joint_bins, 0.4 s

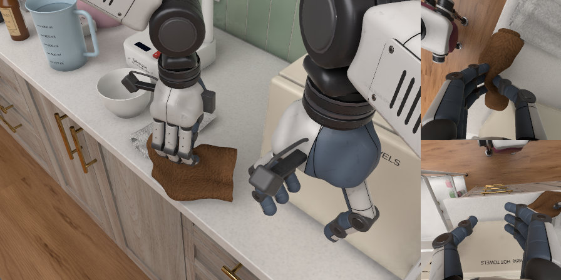R joints 155 37 67 104 -52 -90 -31, 510 -165 1096, 0 0 -100, 0 100 0, 50, tips 0 -35 144, 23 33 146, 0 33 146, -23 33 146. L joints 163 5 31 100 -25 -54 -121, 556 89 978, 0 -1 -100, 94 34 0, 10, tips 0 12 144, 23 -11 146, 0 -15 147, -23 -10 146. Torso joints 126. Camera 247 -270 1460, 51 50 -70, 70 -72 0

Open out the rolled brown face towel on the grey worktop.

127 128 128 128 128 129 128 102 128 128 128 128 128 128 128 128 128 128 128 128 120 134 133 139 110 138 86 0 128 128 128 128 128 128 128 128 128 128 128 128 129
